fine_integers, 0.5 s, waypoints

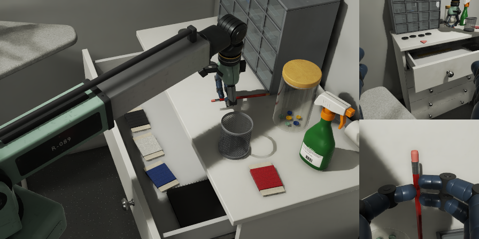R 687 -463 987, 5 -2 -100, 79 61 2, 2, tips 0 -12 129, 12 7 130, -12 7 130. L 631 288 1110, 40 -91 -7, -92 -39 -10, 126, tips 0 75 145, 12 -74 147, -12 -74 147. Camera -382 -784 2002, 65 28 -70, 42 -90 3
68697,-46260,98711,13618,27704,13,188,0,-1185,12910,1151,727,13017,-1151,698,13025,63136,28807,110967,15358,-11154,15245,12610,0,7516,14544,1152,-7410,14652,-1151,-7410,14652

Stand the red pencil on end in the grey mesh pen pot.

66524,-43762,102521,15455,26681,1442,0,0,-872,12750,1152,457,12887,-1152,434,12895,63117,28812,110979,15356,-11155,15247,12610,0,7516,14543,1151,-7410,14652,-1152,-7410,14652
